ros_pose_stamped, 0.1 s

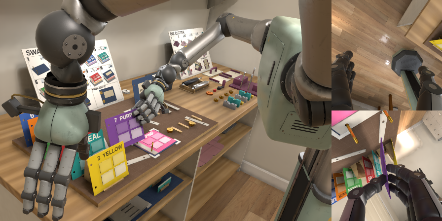R 483 -105 142, 22 88 -42, -79 42 46, 0, tips 0 -8 144, 23 8 146, 0 8 147, -23 6 146. L 494 402 269, 0 0 -100, 0 -100 0, 126, tips 0 76 145, 23 -74 147, 0 -74 147, -23 -74 147. Base. Camera 307 786 610, 9 -90 -43, -98 -16 14
right_pose: {position: {x: 0.4834, y: -0.1046, z: 0.1419}, orientation: {x: -0.325, y: 0.776, z: 0.431, w: 0.326}}
right_gripper: {position: 0.0000}
right_thumb: {thumb_x: 0.0000, thumb_y: -0.0080, thumb_z: 0.1441}
right_index: {index_x: 0.0230, index_y: 0.0075, index_z: 0.1460}
right_middle: {middle_x: 0.0000, middle_y: 0.0079, middle_z: 0.1466}
right_ring: {ring_x: -0.0230, ring_y: 0.0063, ring_z: 0.1463}
left_pose: {position: {x: 0.4936, y: 0.4023, z: 0.2694}, orientation: {x: 1.000, y: 0.000, z: -0.001, w: 0.001}}
left_gripper: {position: 0.1261}
left_thumb: {thumb_x: 0.0000, thumb_y: 0.0757, thumb_z: 0.1449}
left_index: {index_x: 0.0230, index_y: -0.0741, index_z: 0.1465}
left_middle: {middle_x: 0.0000, middle_y: -0.0741, middle_z: 0.1465}
left_ring: {ring_x: -0.0230, ring_y: -0.0741, ring_z: 0.1465}
base: {forward: 0.0000, left: 0.0000, turn_left: 0.000}

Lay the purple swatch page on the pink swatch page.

right_pose: {position: {x: 0.4650, y: -0.1433, z: 0.1345}, orientation: {x: -0.218, y: 0.785, z: 0.530, w: 0.236}}
right_gripper: {position: 0.0003}
right_thumb: {thumb_x: 0.0000, thumb_y: 0.0045, thumb_z: 0.1379}
right_index: {index_x: 0.0230, index_y: 0.0010, index_z: 0.1431}
right_middle: {middle_x: 0.0000, middle_y: -0.0002, middle_z: 0.1433}
right_ring: {ring_x: -0.0230, ring_y: -0.0004, ring_z: 0.1436}
left_pose: {position: {x: 0.4939, y: 0.4027, z: 0.2692}, orientation: {x: 1.000, y: 0.000, z: 0.000, w: 0.000}}
base: {forward: 0.0000, left: 0.0001, turn_left: 0.000}
